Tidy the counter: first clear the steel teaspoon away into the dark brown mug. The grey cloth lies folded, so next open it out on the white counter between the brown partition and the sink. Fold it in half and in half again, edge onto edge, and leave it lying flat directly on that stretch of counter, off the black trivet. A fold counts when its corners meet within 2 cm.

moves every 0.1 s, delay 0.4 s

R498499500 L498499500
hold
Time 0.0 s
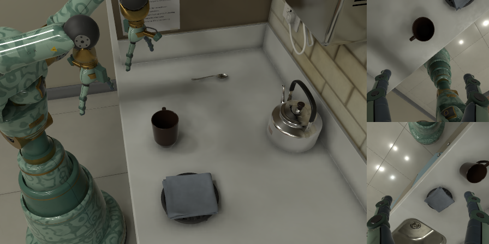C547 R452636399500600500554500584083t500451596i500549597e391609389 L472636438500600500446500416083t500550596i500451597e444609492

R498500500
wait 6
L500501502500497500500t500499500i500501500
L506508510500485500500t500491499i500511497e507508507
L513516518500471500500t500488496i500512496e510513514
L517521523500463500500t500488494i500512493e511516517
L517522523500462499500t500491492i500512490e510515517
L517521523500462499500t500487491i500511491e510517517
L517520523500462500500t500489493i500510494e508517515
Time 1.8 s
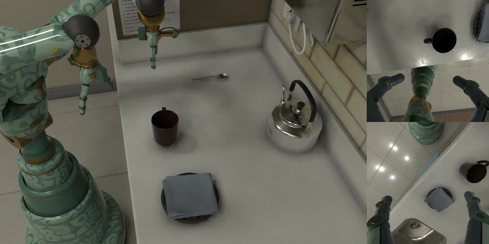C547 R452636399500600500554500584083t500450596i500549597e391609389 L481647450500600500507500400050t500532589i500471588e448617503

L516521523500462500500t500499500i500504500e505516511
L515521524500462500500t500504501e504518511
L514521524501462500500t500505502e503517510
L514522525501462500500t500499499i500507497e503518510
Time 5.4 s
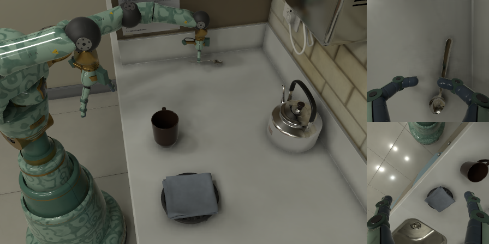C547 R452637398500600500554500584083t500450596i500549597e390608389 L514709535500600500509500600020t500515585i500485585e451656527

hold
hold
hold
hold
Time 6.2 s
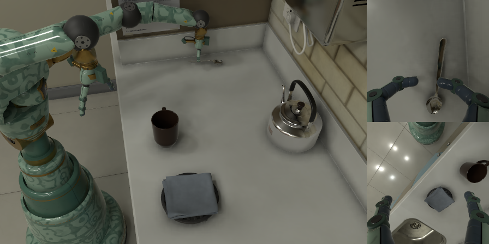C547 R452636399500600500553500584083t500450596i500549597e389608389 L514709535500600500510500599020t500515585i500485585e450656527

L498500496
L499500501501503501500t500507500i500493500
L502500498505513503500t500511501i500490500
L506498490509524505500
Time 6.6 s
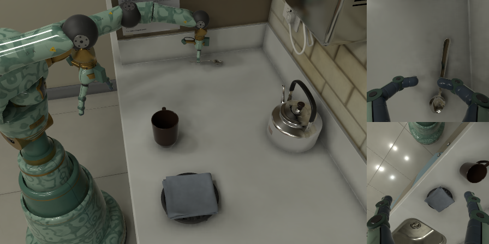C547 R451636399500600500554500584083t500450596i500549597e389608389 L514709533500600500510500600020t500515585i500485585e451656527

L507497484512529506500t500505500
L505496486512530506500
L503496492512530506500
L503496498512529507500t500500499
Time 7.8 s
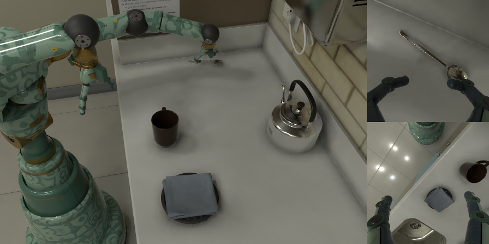C547 R452636399500600500554500584083t500450596i500549597e391610389 L521707532498590543593485535040t500526584i500475585e459656513

L498502513506515507500
hold
hold
hold
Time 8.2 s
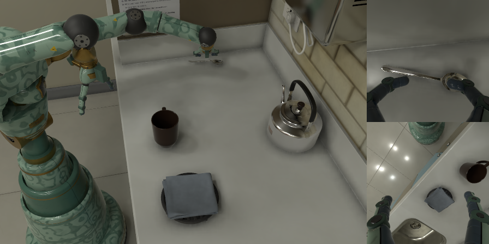C547 R451636399500600500554500584083t500450596i500549597e390609389 L521708539505584555600496497040t500526584i500475585e457657516

hold
hold
L496498499
L495497499
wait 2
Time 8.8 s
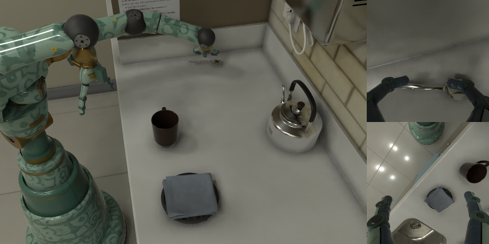C547 R451636399500600500554500584083t500450596i500549597e390609389 L521709542506582557599500489040t500526584i500475585e457658517

hold
L492506504504493499500
L488512508507488499500
L490515508506491499500
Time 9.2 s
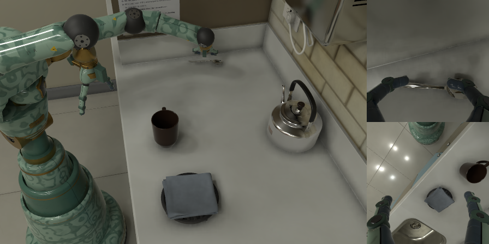C547 R451636399500600500554500584083t500450596i500549597e390609389 L521708542506582557599500489040t500526584i500475585e456658519

L495514504
L497511501
L498506499
L498502496499500500500
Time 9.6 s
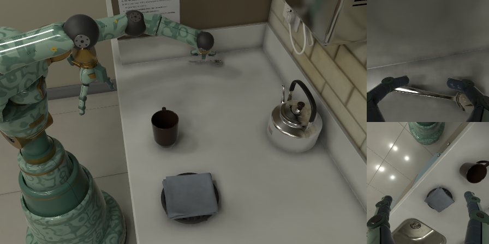C547 R451636399500600500554500584083t500450596i500549597e390609389 L518712544500578562600500499040t500526584i500475585e457659518

L498500492498500500500
L499499486497500500500
L500499480496500500500
L500499474495500500500i500499500
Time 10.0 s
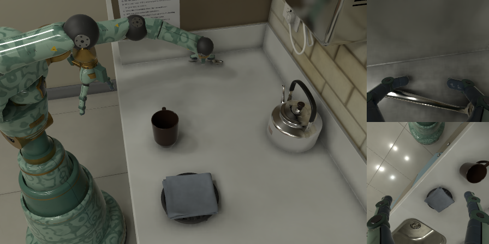C547 R451636399500600500554500584083t500450596i500549597e390609389 L518716544500578563600500501040t500526584i500475585e457662516

L500499470494500500500
L501499467494500499500
L501498466494500500500
L501498466493500500500
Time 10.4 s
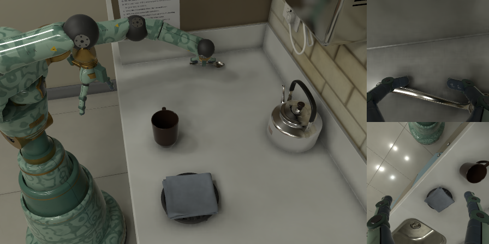C547 R451636399500600500554500584083t500450596i500549597e391609389 L519717536499581558600500501040t500526584i500475584e458662514

L501499466493500500500
L501499467493500500500
L501499468494500500500
L501499470494500500500
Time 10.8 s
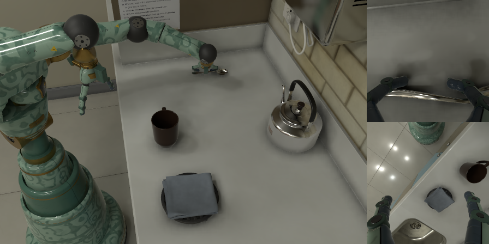C547 R452636399500600500554500584083t500450596i500549597e391609389 L520717522500586550600500500041t500526584i500474584e460661510

L500499473495500499500
L499499479496500499500i500500501
L499497485496499499500
L499490494496493498500
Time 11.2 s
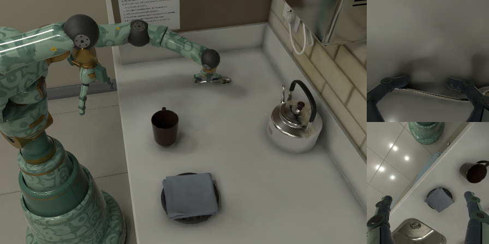C547 R451636399500600500554500584083t500450596i500549597e390609389 L522717510500590543600500500041t500526584i500474584e461661505

L498482501495486495500t500494500i500506500
L496482503495479494500t500495500i500504499
L495487501494474494500t500491497i500515494
L495492498494470494500t500499500i500504500
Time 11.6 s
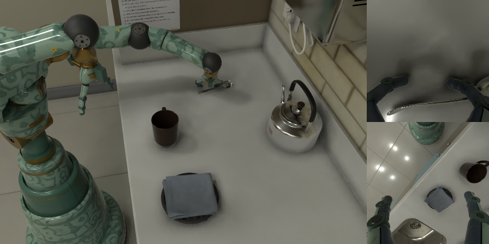C547 R452636399500600500554500584083t500450596i500549597e390609389 L523715502500593536600498504041t500526584i500474585e462660501

L494495497494468494500t500500501i500504501
L493496496493468494500t500501502i500500503
L493496496493468494500t500498501i500501501
L493496496493467495500t500496500
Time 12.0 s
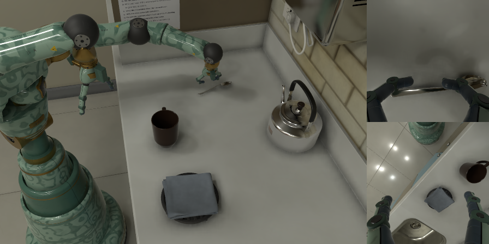C547 R451636399500600500554500584083t500450596i500549597e390609389 L522710502497596529593492535025t500519583i500483583e462658504

L493496496493467495500t500493497i500512495
L494497496493467494500t500498500i500501500
L494497496494467494500t500495498i500508496
L493496496493467495500t500501501i500495502e496496512
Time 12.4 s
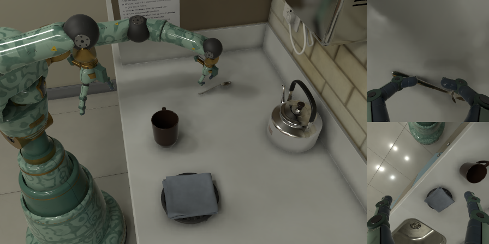C547 R451636399500600500554500584083t500450596i500549597e390609389 L520709500494598517566491574024t500519585i500484585e461658507

L493496496493469495500
L495497498496480497500
hold
hold
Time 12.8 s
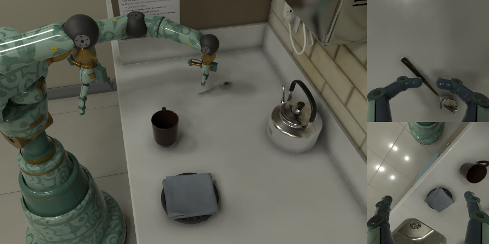C547 R451636399500600500554500584083t500450596i500549597e390609389 L518708498498600504517497599012t500513583i500490582e458656514

L498499499
L498500499500499499500
L499503498500494499500
L501505497500488500500
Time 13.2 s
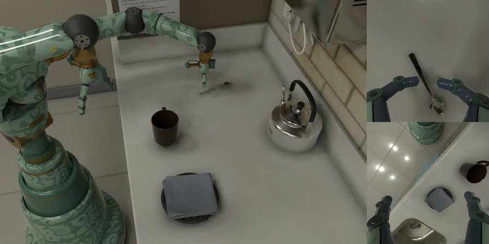C547 R451636399500600500554500584083t500450596i500549597e390609389 L517708498500600500499500600019t500515584i500485585e457656516

L502507496500485500500
L502508496500484500500
L501507495500485500500
L501507496500485500500
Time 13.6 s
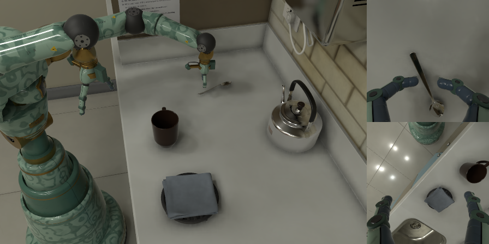C547 R451636399500600500554500584083t500450596i500549597e390609389 L518709497500600500490500600019t500515584i500485585e458657515

L501507496500485499500
L501507496500485499500
L500504497500491500500
hold
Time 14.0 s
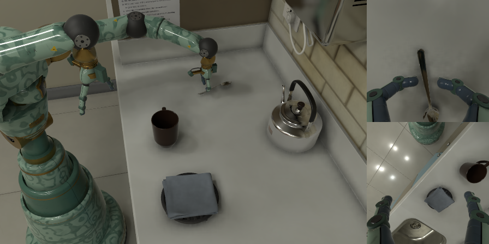C547 R451636399500600500554500584083t500450596i500549597e390609389 L520713495500600500468500595019t500515584i500485585e459658512

hold
hold
L497500500
L497502500
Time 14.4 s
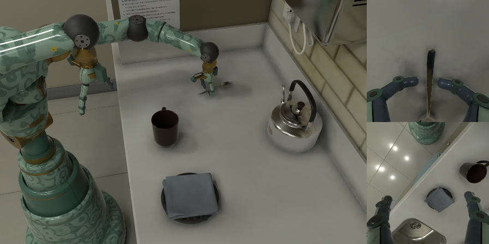C547 R451636399500600500554500584083t500450596i500549597e390609389 L521715494500600500455500590019t500515584i500485585e460659510

L498504500
L498505500
L498505500
L497504500
L498498500t500501501
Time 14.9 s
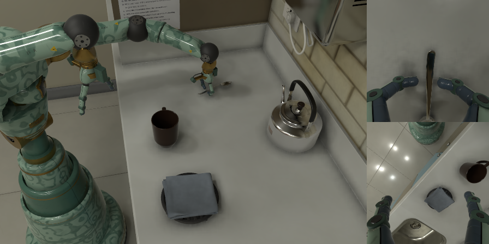C547 R451636399500600500554500584083t500450596i500549597e390609389 L520717494500600500456500590019t500515584i500485585e460660510

hold
hold
hold
hold
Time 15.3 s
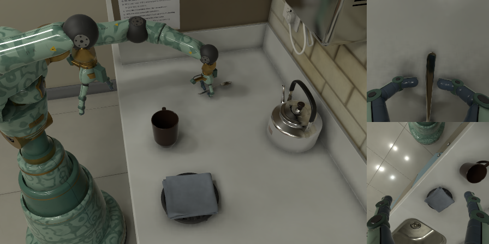C547 R451636399500600500554500584083t500450596i500549597e391609389 L520717494500600500456500590019t500515583i500485584e460660510

hold
Lt500495500i500505500
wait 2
Lt500497500i500505500
Li500505500
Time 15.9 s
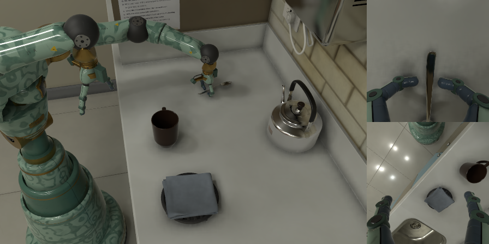C547 R451636399500600500554500584083t500450596i500549597e390609389 L520717494500600500456500590019t500515584i500486585e460660510

Lt500498500i500505500
L498500500t500497500i500505500
Lt500501500i500501500
L497499500t500498498i500504497
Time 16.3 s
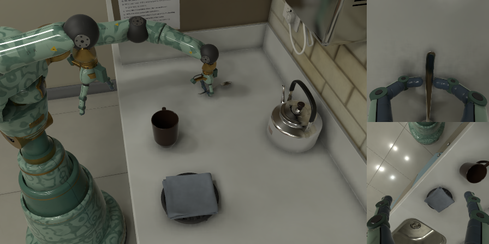C547 R451636399500600500554500584083t500450596i500549597e390609389 L520717494500600500456500590009t500510584i500491585e460660510

Lt500495496i500508494
L498499500t500493496i500511493
Li500509495
L498499499t500495498i500507497
Lt500494498i500507497
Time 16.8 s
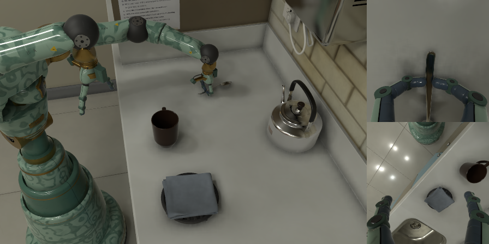C547 R451636399500600500554500584083t500450596i500549597e390609389 L520717494500600500456500590005t500510584i500494584e460660510

L498499500
L498500500i500508496
Lt500494497i500509495
hold
